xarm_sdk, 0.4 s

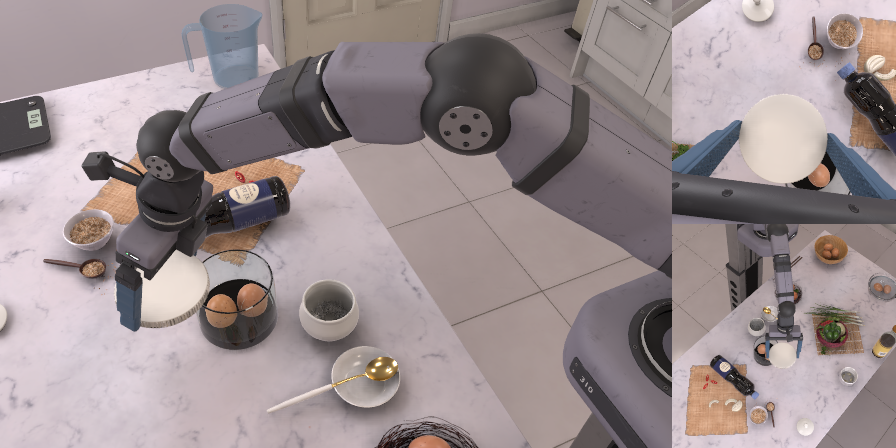R 529 -405 141, 20 -21 -96, -73 -68 0, 123. Camera 520 163 809, -27 -63 -73, -92 40 0
arm.set_servo_cartesian([529.1, -404.9, 140.6, -179.7, -16.5, -47.2])
arm.set_gripper_position(814)

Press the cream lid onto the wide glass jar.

arm.set_servo_cartesian([473.8, -440.9, 138.3, -179.9, -16.4, -47.2])
arm.set_gripper_position(651)
